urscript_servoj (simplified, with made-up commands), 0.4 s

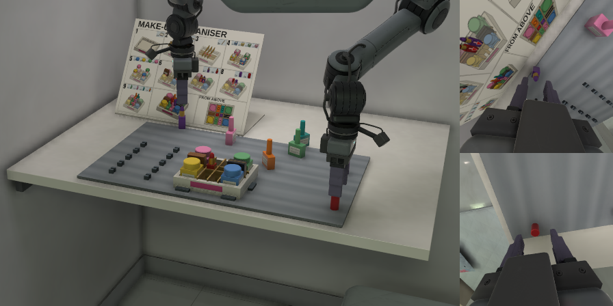R joints 48 29 -132 123 -49 -63 112, 59 -155 69, 0 0 -100, 89 -45 0, 56. L joints 73 8 -117 43 -58 9 39, 580 154 103, -1 0 -100, -100 4 1, 34. Torso joints 584. Base. Camera -1319 312 767, 90 -14 -40, -14 -99 3
right: servoj([0.8424, 0.5023, -2.3007, 2.1485, -0.8624, -1.1026, 1.9477])
right: rq_move(103)
left: servoj([1.2782, 0.1397, -2.0429, 0.7570, -1.0089, 0.1547, 0.6864])
left: rq_move(162)
set_torso([0.584])
set_base([0.000, 0.000, 0.0000])

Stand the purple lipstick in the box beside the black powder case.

right: servoj([0.8432, 0.5023, -2.3015, 2.1488, -0.8609, -1.1021, 1.9466])
left: servoj([1.2707, 0.1310, -2.0477, 0.7390, -1.0017, 0.1566, 0.6822])
set_base([0.000, 0.000, -0.0002])
